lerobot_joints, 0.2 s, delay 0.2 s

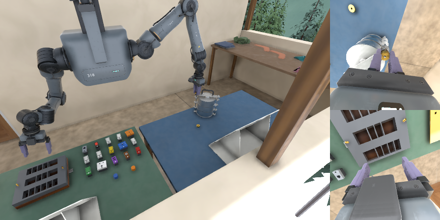R joints -33 16 13 139 51 -103 -51, 248 -427 150, 17 -18 -97, -1 -98 18, 94. L joints 4 130 -85 120 -8 11 -167, 72 617 187, 0 -1 -100, -98 -19 0, 24. Torso joints 507. Base. Camera 1008 37 835, -76 26 -60, 34 94 -3
{"right_j1.pos": -32.8, "right_j2.pos": 15.6, "right_j3.pos": 12.6, "right_j4.pos": 139.0, "right_j5.pos": 51.4, "right_j6.pos": -102.6, "right_j7.pos": -50.6, "right_grip.pos": 100, "left_j1.pos": 4.1, "left_j2.pos": 129.9, "left_j3.pos": -84.9, "left_j4.pos": 120.0, "left_j5.pos": -8.0, "left_j6.pos": 10.5, "left_j7.pos": -167.4, "left_grip.pos": 26, "t1.pos": 507.5, "forward.pos": 0.0, "left.pos": 0.0, "turn_left.pos": 0.0}

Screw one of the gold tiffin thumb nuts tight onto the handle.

{"right_j1.pos": -32.8, "right_j2.pos": 15.7, "right_j3.pos": 12.6, "right_j4.pos": 139.0, "right_j5.pos": 51.3, "right_j6.pos": -102.6, "right_j7.pos": -50.6, "right_grip.pos": 100, "left_j1.pos": 4.1, "left_j2.pos": 129.9, "left_j3.pos": -84.9, "left_j4.pos": 119.9, "left_j5.pos": -8.1, "left_j6.pos": 10.5, "left_j7.pos": -167.3, "left_grip.pos": 41, "t1.pos": 507.4, "forward.pos": 0.1, "left.pos": 0.1, "turn_left.pos": 0.0}
